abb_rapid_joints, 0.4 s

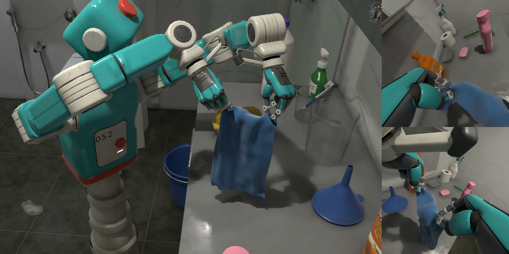R joints 135 -7 -84 74 -100 89 -56, 357 132 255, 28 48 -83, 87 -50 0, 0, tips 12 26 81, 11 35 81, 4 30 41, -6 28 37, -14 28 34. L joints 137 42 -103 67 109 -79 29, 423 177 249, -6 -24 -97, -100 3 5, 0, tips 8 -27 80, 12 -37 81, 4 -29 42, -6 -28 37, -14 -28 34. Torso joints 324. Camera 789 -336 654, -62 53 -58, 65 76 1
T_ROB_R: MoveAbsJ [135.2,-6.6,-84.4,73.8,-99.6,88.9,-56.4], vmax, fine, tool0;
T_ROB_R: g_MoveTo 0.0;
T_ROB_R: Set_thumb [11.6,26.3,80.5];
T_ROB_R: Set_index [11.0,35.5,81.0];
T_ROB_R: Set_middle [4.3,29.9,41.1];
T_ROB_R: Set_ring [-6.3,28.2,36.7];
T_ROB_R: Set_little [-14.4,27.9,33.8];
T_ROB_L: MoveAbsJ [137.5,42.2,-103.1,67.2,109.4,-79.5,29.4], vmax, fine, tool0;
T_ROB_L: g_MoveTo 0.0;
T_ROB_L: Set_thumb [8.5,-26.6,80.0];
T_ROB_L: Set_index [11.9,-36.9,80.8];
T_ROB_L: Set_middle [4.1,-29.5,41.8];
T_ROB_L: Set_ring [-6.2,-28.0,37.0];
T_ROB_L: Set_little [-14.1,-27.8,33.9];
Set_torso [324.3];

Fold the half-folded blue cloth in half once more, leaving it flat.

T_ROB_R: MoveAbsJ [135.5,-7.1,-84.2,73.4,-99.6,88.9,-56.4], vmax, fine, tool0;
T_ROB_R: Set_thumb [11.4,35.6,76.6];
T_ROB_R: Set_index [12.3,26.4,77.0];
T_ROB_R: Set_middle [4.2,29.9,41.1];
T_ROB_R: Set_ring [-6.3,28.3,36.5];
T_ROB_R: Set_little [-14.2,28.0,33.9];
T_ROB_L: MoveAbsJ [137.8,42.7,-102.9,67.3,109.4,-80.0,29.0], vmax, fine, tool0;
T_ROB_L: Set_thumb [10.8,-33.6,77.3];
T_ROB_L: Set_index [12.7,-28.9,77.3];
T_ROB_L: Set_middle [4.1,-29.6,41.8];
T_ROB_L: Set_ring [-6.3,-27.6,37.3];
T_ROB_L: Set_little [-13.9,-27.8,34.0];
